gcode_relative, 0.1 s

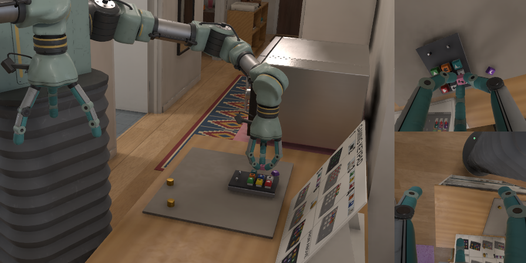R 353 -143 320, 0 0 -100, 0 100 0, 142, tips 0 -82 147, 71 41 147, -71 41 147. L 471 441 73, 0 -1 -100, -57 82 0, 15, tips 0 15 147, 13 -8 147, -13 -8 146. Base. Camera 1136 -648 690, -59 71 -38, 76 65 4

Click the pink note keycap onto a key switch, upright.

T2 G91 G1 X0.3 Y0.3 Z-1.3 A-0.1 B0.0 C0.1 S0.6
